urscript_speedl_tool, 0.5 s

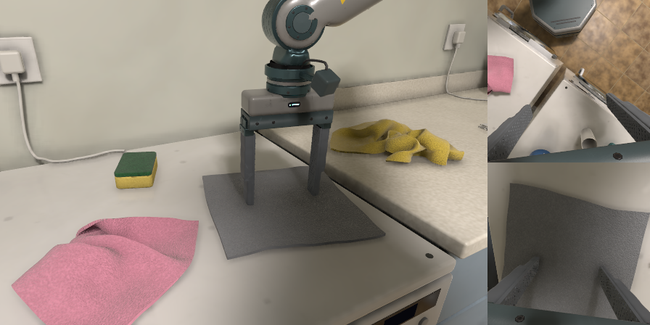R 65 282 494, 0 100 0, -96 0 -28, 102. L -310 19 62, 0 100 0, -30 0 -95, 128. Camera 307, 0 42 91, 100 -1 0

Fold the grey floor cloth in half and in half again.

speedl(in_tool([-0.123, 0.129, -0.111, 0.00, 0.00, 1.11]), a=5) # right
rq_move(0) # right
speedl(in_tool([0.000, 0.000, 0.000, 0.00, 0.00, 0.00]), a=5) # left
rq_move(0) # left
